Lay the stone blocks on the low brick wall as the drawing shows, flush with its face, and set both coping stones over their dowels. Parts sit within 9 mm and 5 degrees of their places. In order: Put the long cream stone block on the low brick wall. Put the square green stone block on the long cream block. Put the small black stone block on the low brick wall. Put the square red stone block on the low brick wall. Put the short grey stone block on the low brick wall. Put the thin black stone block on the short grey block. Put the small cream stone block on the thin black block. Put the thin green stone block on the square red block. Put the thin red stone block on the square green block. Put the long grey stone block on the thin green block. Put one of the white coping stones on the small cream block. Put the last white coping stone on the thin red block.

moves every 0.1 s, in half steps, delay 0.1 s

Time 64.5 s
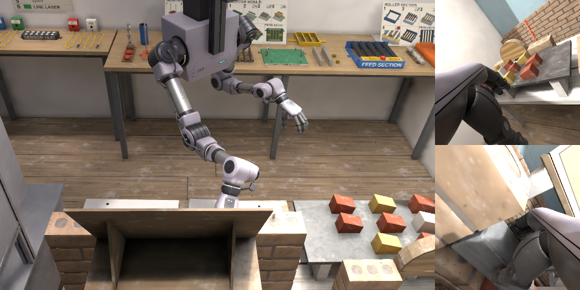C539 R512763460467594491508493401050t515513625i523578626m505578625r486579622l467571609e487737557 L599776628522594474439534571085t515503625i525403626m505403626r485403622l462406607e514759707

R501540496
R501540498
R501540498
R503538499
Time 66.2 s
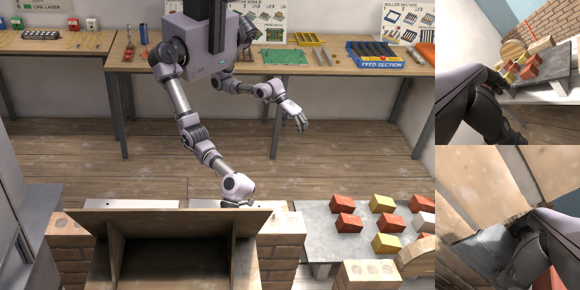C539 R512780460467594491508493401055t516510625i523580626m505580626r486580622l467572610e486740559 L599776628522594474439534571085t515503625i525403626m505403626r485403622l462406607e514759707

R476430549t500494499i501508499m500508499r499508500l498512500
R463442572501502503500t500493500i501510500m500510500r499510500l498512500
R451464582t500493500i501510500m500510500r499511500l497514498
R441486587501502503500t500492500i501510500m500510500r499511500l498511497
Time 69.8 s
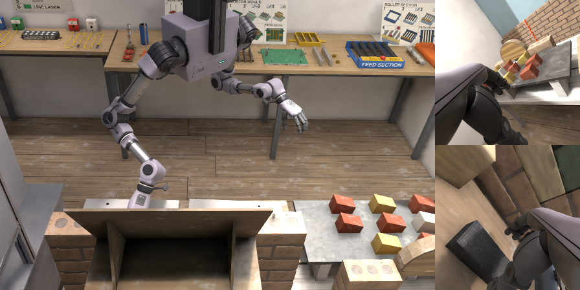C539 R429809506461592492502492400082t515498625i525595626m505596625r485596622l462592608e399746598 L599776628522594474439534571085t515503625i525403626m505403626r485403622l462406607e514759707

R501544503t500511500i499489500m500489500r501489500l502490500
R500532500t500510500i499489500m500489500r501489500l502491500
R500520500t500510500i499489500m500489500r501489500l501495500
R500508500t500510500i500501500m500498500r501494500l501495500
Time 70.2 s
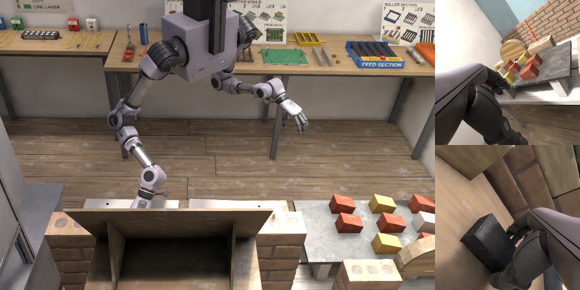C539 R429818507461592492502492400057t515510625i524582626m505582626r486583622l465579609e404751600 L599776628522594474439534571085t515503625i525403626m505403626r485403622l462406607e514759707

R499506502t500505499i500498499m500499499r500499499l500499500
Rt501519497i499491499m500497499r500497499
Rt503531493i499482497m500491498
Rt503534492i499482497m500490498
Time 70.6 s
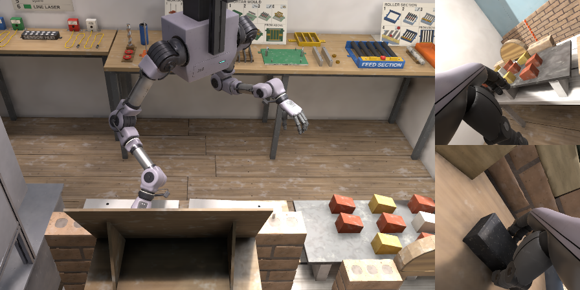C539 R429819506461592492502492400052t515514624i523580625m505580625r486580621l466576609e405751600 L599776628522594474439534571085t515503625i525403626m505403626r485403622l462406607e514759707

R499498502t504536490i498479496m500487497r500495500l500499500
R504484501l501496500
R511462500t504535491
R526434492r500495499
R543414488
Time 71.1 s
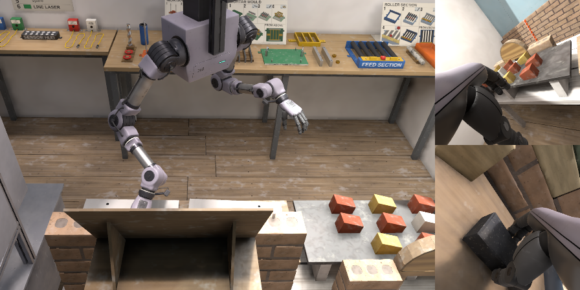C539 R430816507461592492501492400050t516514624i523579625m505579625r486579622l466573609e404750600 L599776628522594474439534571085t515503625i525403626m505403626r485403622l462406607e514759707

R559404483500498500500
R566406483
R569410480499498502500
R571414479
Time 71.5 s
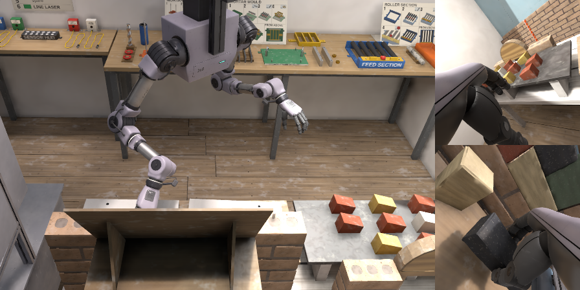C539 R440799504461592492502492400050t516514625i523579625m505579625r486579621l467572609e406751595 L599776628522594474439534571085t515503625i525403626m505403626r485403622l462406607e514759707

R575414474500498500500t502536490m500489498
R577416470
R575420468500498500500
R578424466500498500500
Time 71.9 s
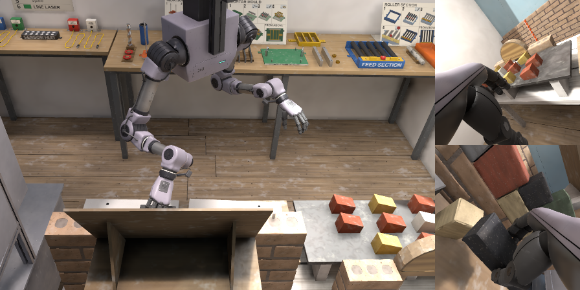C539 R455782499461592491504492400050t516514625i523579625m505579625r486579621l467572609e421757588 L599776628522594474439534571085t515503625i525403626m505403626r485403622l462406607e514759707

R579428463500498500500
R581432457500498500500
R582438451
R582446449500498500500
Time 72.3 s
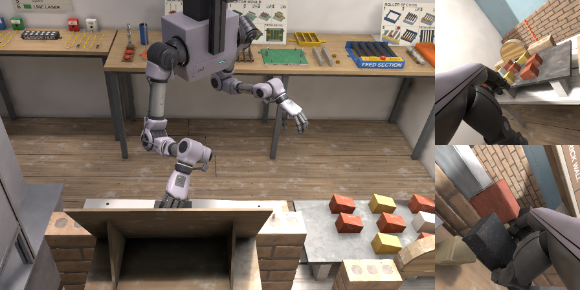C539 R473766490461592491505493400050t516514625i523579625m505579625r486579621l467572609e451758576 L599776628522594474439534571085t515503625i525403626m505403626r485403622l462406607e513759707

R582454443
R584462439
R582474432498498499500
R583484428t501536490r500496500
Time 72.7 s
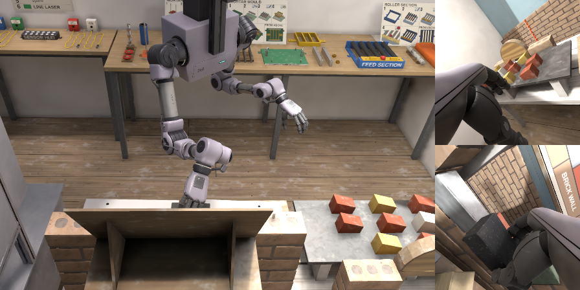C539 R488758480461592491506493400050t516514625i523579625m505579625r486579621l467572609e467753569 L599776628522594474439534571085t515503625i525403626m505403626r485403622l462406607e513759707

R581494427
R578502432
R561512448498498499500
R545516463
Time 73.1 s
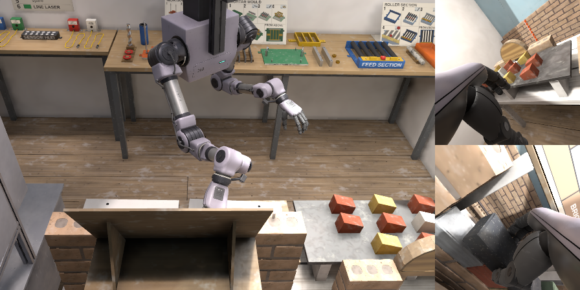C539 R504757466461592491506493400050t515514624i523579625m505579626r486579622l467572609e483742560 L599776628522594474439534571085t515503625i525403626m505403626r485403622l462406607e514759707

R523510483
R508502495
hold
hold
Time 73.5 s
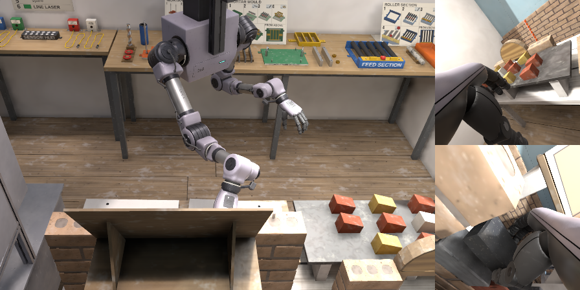C539 R510760461461592490507492401050t515514624i523579625m505579626r486579622l467572609e487737557 L599776628522594474439534571085t515503625i525403626m505403626r485403622l462406607e514759707

hold
hold
R499496497
hold
hold
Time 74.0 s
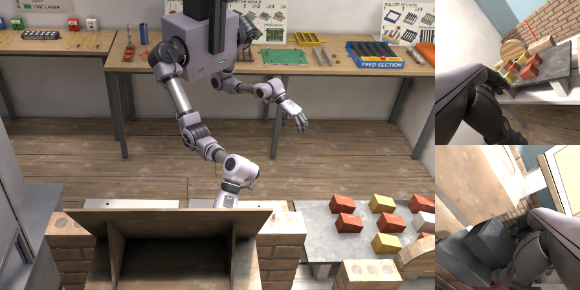C539 R510760461461592490507492401050t515514624i523579625m505579626r486579622l467572609e487737557 L599776628522594474439534571085t515503625i525403626m505403626r485403622l462406607e514759707

R501496498
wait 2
R507498498501498498500
R513500498501494498500
R513504498
R507506498
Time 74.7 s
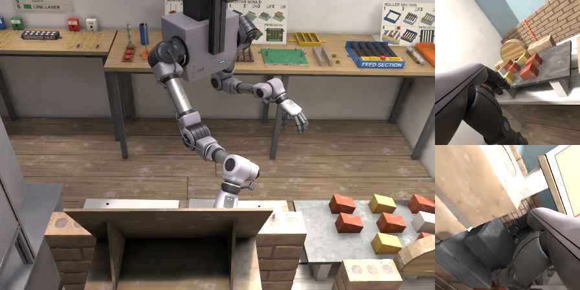C539 R511760460462592490509492401050t515514624i523579625m505579626r486579622l467572609e487737557 L599776628522594474439534571085t515503625i525403626m505403626r485403622l462406607e514759707

R503508499501500498500
R501510498
R501514498
R500518500
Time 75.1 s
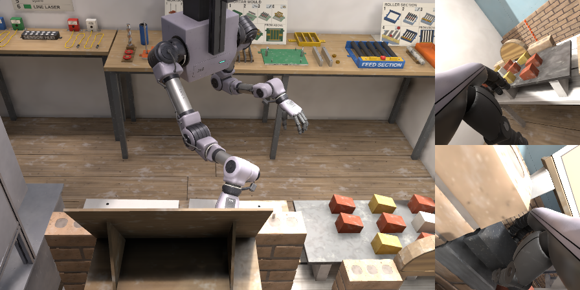C539 R512763460463592490510493401050t515514624i523579625m505579626r486579622l467572609e487737557 L599776628522594474439534571085t515503625i525403626m505403626r485403622l462406607e514759707

R500526500
R500530500
R501528498
R501520498
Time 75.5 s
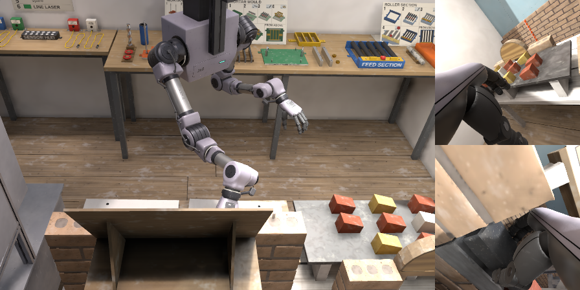C539 R512768460463592490510493401050t515514624i523579625m505579626r486579622l467572609e487739558 L599776628522594474439534571085t515503625i525403626m505403626r485403622l462406607e514759707

hold
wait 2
R501500498t501519497i499490499m500494499r500498500
R501498498t500499500i500499500m500499500r500499500
Ri500501500m500501500r500501500l500501500
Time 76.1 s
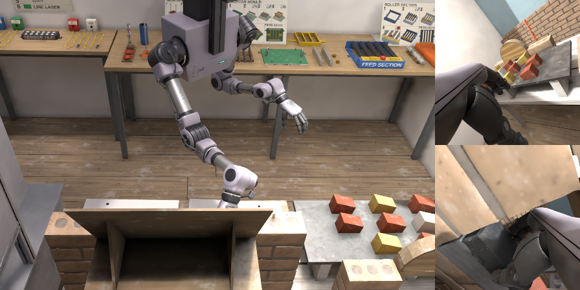C539 R512771460463592490510493401051t515513624i523579625m505579626r486580622l467572609e486739559 L599776628522594474439534571085t515503625i525403626m505403626r485403622l462406607e514759707

R500492500i500501500
R498474506t500501500i500501500m500501500r500502500l500502500
R491456512500498500500t500501500i500501500m500502500r500502500l500502500
R477448528500492500500t500496500i500505500m500505500r500505500l499505500
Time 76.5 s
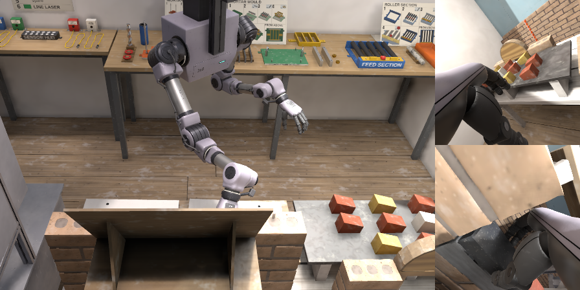C539 R511768461463592489510492401055t515512625i524582626m505581626r486581622l466574609e486739559 L599776628522594474439534571085t515503625i525403626m505403626r485403622l462406607e514759707

R461452550501488498500t500493500i501508500m500508500r499508500l498510500
R446470568501482498500t500491500i501510500m500510500r499510500l497515499
R435488579501478496500t500491500i501510500m500510500r499511500l497514498
R427508580501476496500t500491500i501510500m500510500r499511500l498511497
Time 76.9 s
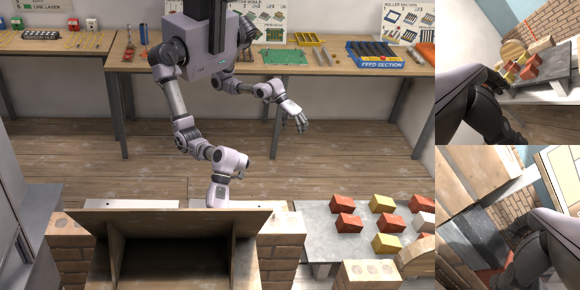C539 R503759471466593485520492402071t515504625i524591626m505590626r485590622l464587609e479747564 L599776628522594474439534571085t515503625i525403626m505403626r485403622l462406607e514759708

R424526575501474496500i501506500m500506500r499506500
R423546561501470496500i500501500m500502500r500502500
R427562548502468494500m500499499r500499500
R431576532500468494500
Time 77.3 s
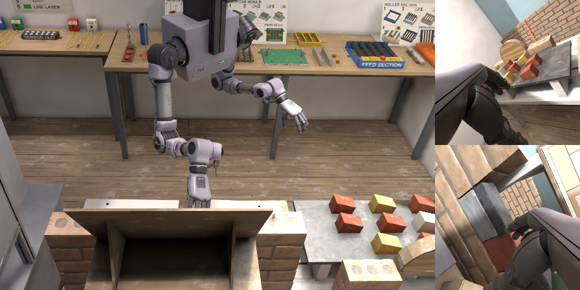C539 R489765485472594479539490408086t515497625i525597626m505597626r485598622l462595607e455758575 L599776628522594474439534571085t515503625i525403626m505403626r485403622l462406607e514759708

R435588521500470494500
R440592506502478494500
R449586494502484494500
R460570488
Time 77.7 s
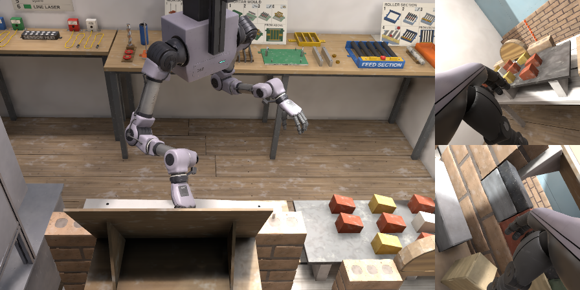C539 R477782489480595474554489417085t515497625i525597626m505596625r485597622l462595606e425756582 L599776628522594474439534571085t515503625i525403626m505403626r485403622l462406607e514759708

R468552488501496498500
R484528492
hold
hold
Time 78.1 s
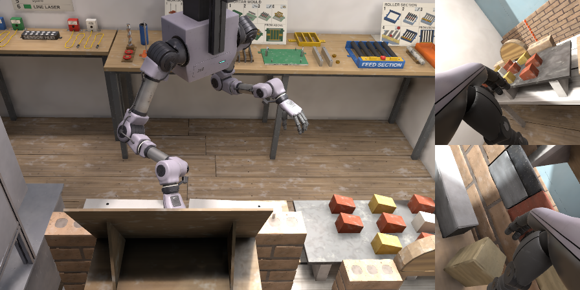C539 R471791487482595474557489419085t515497625i525597626m505596625r485597622l462595606e417753583 L599776628522594474439534571085t515503625i525403626m505403626r485403622l462406607e514759708

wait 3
R499500502
R501502503
hold
hold
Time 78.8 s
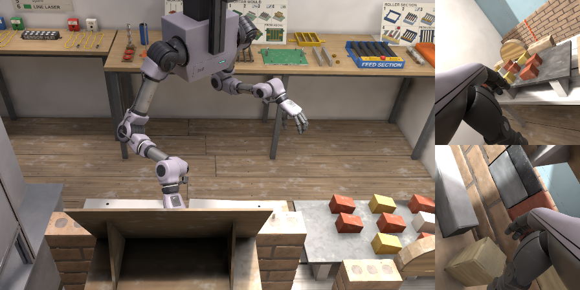C539 R471791487482595474557489418085t515497625i525597626m505596625r485597622l462595606e417753583 L599776628522594474439534571085t515503625i525403626m505403626r485403622l462406607e514759707

hold
hold
R498520499500504500500t500503500i500498500m500496500r500497500l502488503
R498542499500506500500t500506500i499494500m500493500r501494500l503485503
R500554500500506500500t500509500i499491500m500490501r501491500l503484502
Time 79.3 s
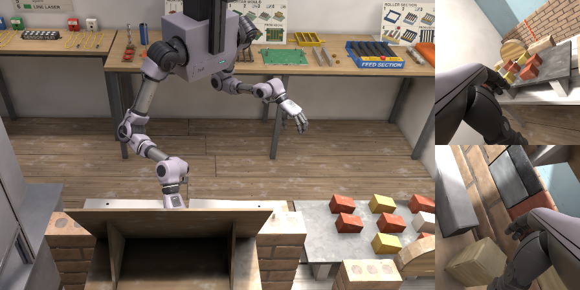C539 R471792487482595474556489418084t515497625i525596626m505596625r485597622l462593607e418754584 L599776628522594474439534571085t515503625i525403626m505403626r485403622l462406607e514759707

R500552500t500510500i499490500m500489501r501490500l503488500
R500540500498502499500t500510500i499490500m500489500r501489500l501495500
R500526500t500510500i499490500m500489500r501489500l501495500
Rt500510500i499489500m500489500r501489500l501496500
